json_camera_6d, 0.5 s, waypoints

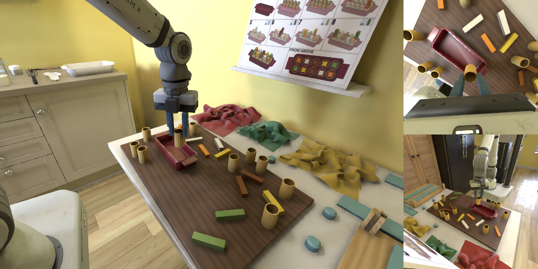R -69 -9 550, -1 87 50, 98 10 -15, 30. Camera 404, 1 -86 -51
{"arm": {"position": [-0.069, -0.009, 0.550], "rotation": [0.178, -0.492, 0.852, 0.984, 0.097, -0.150], "gripper": 0.030}}

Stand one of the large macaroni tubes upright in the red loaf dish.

{"arm": {"position": [-0.111, -0.046, 0.637], "rotation": [0.178, -0.497, 0.850, 0.984, 0.102, -0.147], "gripper": 0.026}}
